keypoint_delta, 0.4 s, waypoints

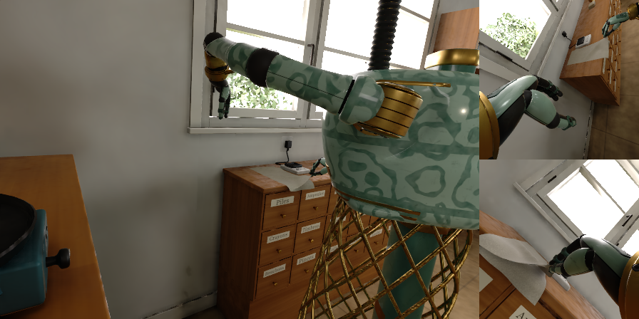R 323 281 1085, -48 67 56, -44 -74 51, 0, tips 13 33 106, 19 41 105, 3 40 106. L -46 53 813, 0 100 -1, -12 -1 -99, 46, tips 13 -9 105, 17 -69 105, 3 -69 105. Camera 1088, 2 22 97, 100 -7 0

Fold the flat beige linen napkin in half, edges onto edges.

R509524497504507495499500500t502520492i497487494m501493496 L500499501501501504500501495t500500499i500500500m500499500
